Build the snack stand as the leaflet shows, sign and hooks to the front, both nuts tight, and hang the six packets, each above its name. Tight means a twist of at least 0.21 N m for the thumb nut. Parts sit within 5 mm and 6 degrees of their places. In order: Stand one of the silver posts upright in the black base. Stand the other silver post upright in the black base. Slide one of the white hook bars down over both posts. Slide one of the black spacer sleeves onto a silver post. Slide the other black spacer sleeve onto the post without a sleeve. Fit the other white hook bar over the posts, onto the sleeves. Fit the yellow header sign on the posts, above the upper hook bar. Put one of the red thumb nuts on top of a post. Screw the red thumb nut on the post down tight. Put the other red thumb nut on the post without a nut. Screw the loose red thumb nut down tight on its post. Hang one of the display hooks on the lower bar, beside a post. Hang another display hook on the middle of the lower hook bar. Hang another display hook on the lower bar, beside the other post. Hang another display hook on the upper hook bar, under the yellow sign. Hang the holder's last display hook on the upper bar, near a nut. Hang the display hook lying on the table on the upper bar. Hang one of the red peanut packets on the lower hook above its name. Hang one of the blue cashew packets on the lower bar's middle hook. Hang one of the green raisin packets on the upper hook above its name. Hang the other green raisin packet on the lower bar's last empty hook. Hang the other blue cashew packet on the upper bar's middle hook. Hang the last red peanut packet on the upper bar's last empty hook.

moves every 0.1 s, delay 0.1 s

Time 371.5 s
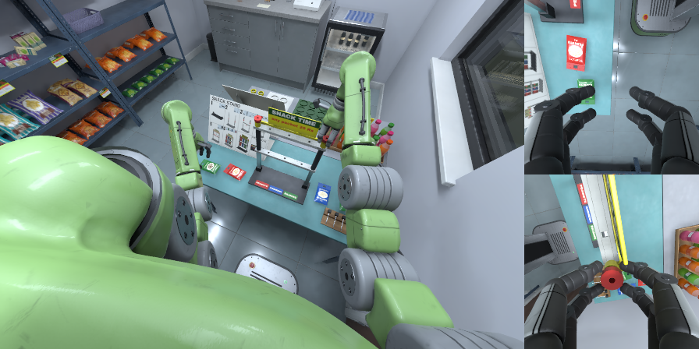C559 R563626361500600500552500586022t518481647i518519647m482520647r482481647e555584287 L432659364500600500458500409045t518531646i518470646m482470646r482530646e451615291

R501499498500482500500
hold
hold
hold
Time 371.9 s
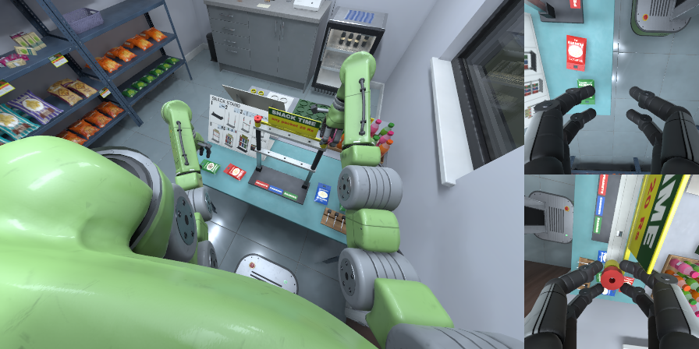C559 R564626361500600499522501598022t518481647i518519647m482520647r482481647e555584287 L432659364500600500458500409045t518531646i518470646m482470646r482530646e451615291

hold
hold
R500500498
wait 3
Rt500506500i500495500m500495500r500505500
hold
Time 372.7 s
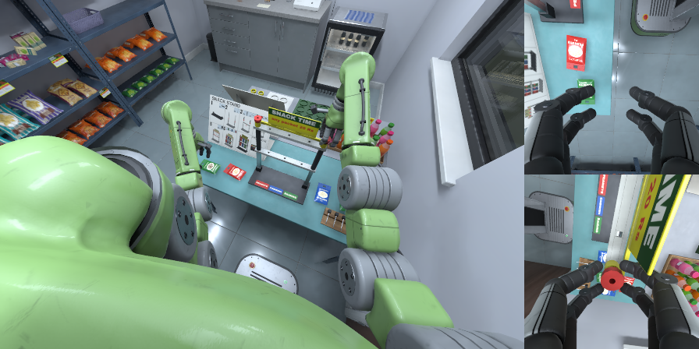C559 R563627361500600499522501597022t518481647i518519647m482520647r482481647e555584287 L432659364500600500458500409045t518531646i518470646m482470646r482530646e451615291

Rt500506500i500495500m500495500r500505500
Rt500506500i500495500m500495500r500506500
Rt500506500i500495500m500495500r500505500
Rt500501500i500499500m500495500r500506500
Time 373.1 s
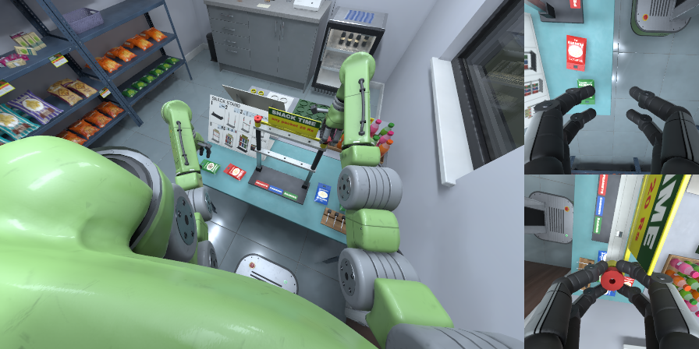C559 R563627361500600499522501597009t518489647i518514647m482514647r482487647e555584287 L432659364500600500458500409045t518531646i518470646m482470646r482530646e451615291

Rt500502499i500498499m500498499r500502499
Rt500506497i500492497m500493497r500507497
R501500498500507500500t500510496i500487495m500488495r500511495
R501499498500518500500
R501499498500526500500
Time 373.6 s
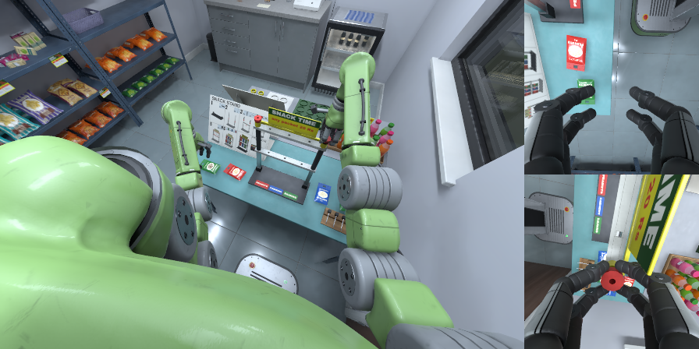C559 R563627361500600499526501597006t518490647i518512647m482512647r482490646e555584287 L432659364500600500458500409045t518531646i518470646m482470646r482530646e451615291

R502499498500529500500
R502498498501530500500
R501498498501530500500
R501499498500530500500t500510496i500487495m500488495r500512495e500499502 Le500499502
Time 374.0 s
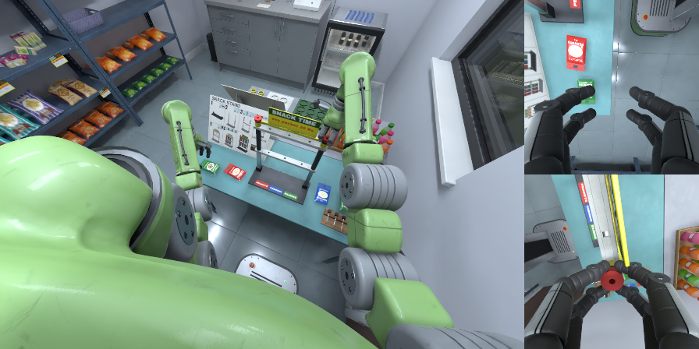C559 R564627361500600500562501579005t519491647i518511647m482511647r482490646e555581286 L432659363500600500458500409045t518531646i518470646m482470646r482530646e451615290

R501499498500530500500t500509496i500489495m500489495r500510495e500502503
R501499498500530500500t499508497m500490496r500509496e500500502
R500499498500530500500t499509496i500488495m500489495r500511495e500500502
R500499498500529500500t499508497i500490496m500490496r500510496e500499502
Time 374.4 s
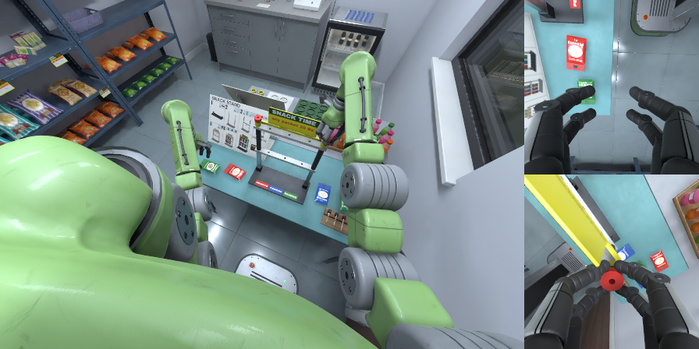C559 R563626361499600500589501545004t519491647i518511646m482511646r482490646e555581286 L432659363500600500458500409045t518531646i518470646m482470646r482530646e451615290

R501498498500529500500e500500502
R501498498500523500500e500501502
R501498498501512500500
hold
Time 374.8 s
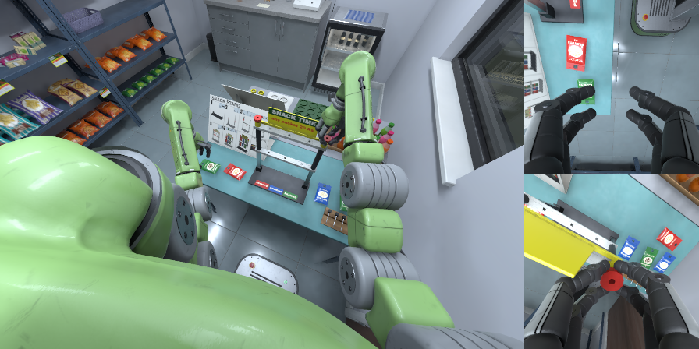C559 R563626361499600500600501506004t519491647i518511646m482511646r482490646e555581286 L432658363500600500458500409045t518531646i518470646m482470646r482530646e451615290

R501498498500500500500
hold
hold
Rt500504498i500495498m500495498r500505498
